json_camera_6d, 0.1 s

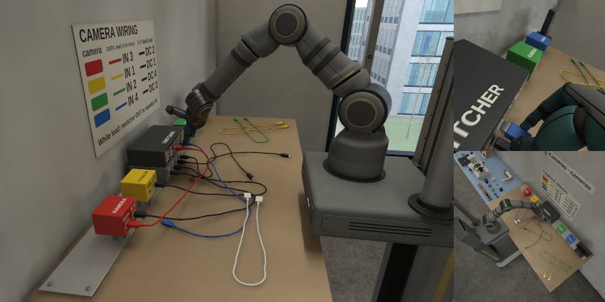R -140 -32 1058, -38 81 45, 21 -40 89, 4, tips 13 28 105, 13 51 106, 6 38 53. Base. Camera 495, 1 -91 -41
{"arm": {"position": [-0.140, -0.032, 1.058], "rotation": [-0.899, -0.437, 0.017, 0.209, -0.396, 0.894], "gripper": 0.004, "thumb": [0.013, 0.028, 0.105], "index": [0.013, 0.051, 0.106], "middle": [0.006, 0.038, 0.053]}, "base": [0.000, 0.000, 0.000]}

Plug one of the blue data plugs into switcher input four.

{"arm": {"position": [-0.144, -0.032, 1.057], "rotation": [-0.899, -0.438, 0.016, 0.209, -0.397, 0.894], "gripper": 0.000, "thumb": [0.015, 0.042, 0.100], "index": [0.016, 0.036, 0.101], "middle": [0.006, 0.038, 0.053]}, "base": [0.000, 0.000, 0.000]}
